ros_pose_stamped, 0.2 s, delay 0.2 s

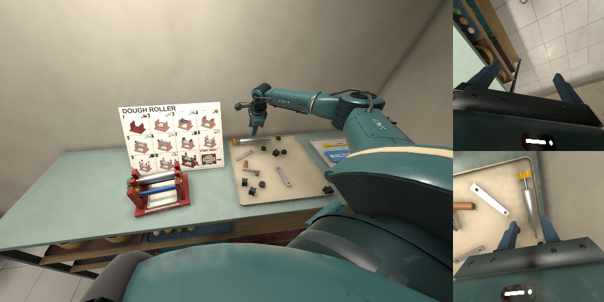R 567 -474 125, 24 -11 -96, 88 -40 26, 46. L 274 419 253, 0 0 -100, -50 87 0, 110. Base. Head -31 43. Camera 100 -43 561, 62 -38 -69, -52 -86 0
right_pose: {position: {x: 0.5670, y: -0.4737, z: 0.1252}, orientation: {x: 0.832, y: 0.539, z: 0.072, w: 0.112}}
right_gripper: {position: 0.0463}
left_pose: {position: {x: 0.2744, y: 0.4193, z: 0.2527}, orientation: {x: -0.259, y: 0.966, z: -0.001, w: 0.002}}
left_gripper: {position: 0.1100}
base: {forward: 0.0000, left: 0.0000, turn_left: 0.000}
head: {pan: -0.542, tilt: 0.755}

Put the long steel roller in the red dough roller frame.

right_pose: {position: {x: 0.5853, y: -0.4952, z: 0.0633}, orientation: {x: 0.833, y: 0.536, z: 0.075, w: 0.119}}
left_pose: {position: {x: 0.2744, y: 0.4193, z: 0.2529}, orientation: {x: -0.259, y: 0.966, z: -0.001, w: 0.001}}
base: {forward: 0.0000, left: 0.0001, turn_left: 0.000}
